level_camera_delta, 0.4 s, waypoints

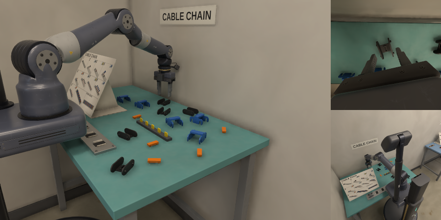R -3 352 1272, 0 100 0, 81 0 -58, 58. Base. Camera 414, 0 33 94, 100 -1 0

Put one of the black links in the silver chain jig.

R498540500 B500500500
